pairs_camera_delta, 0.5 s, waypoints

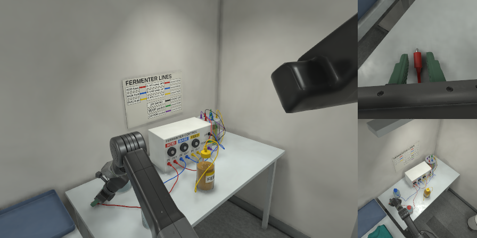R -429 425 1108, -68 64 36, 18 -34 92, 29. Base. Camera 1537, -3 -94 -33

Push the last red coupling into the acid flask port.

position x=+1 y=+3 z=+1 grip=-29 | base forward=+0 left=+0 turn_left=+0.0
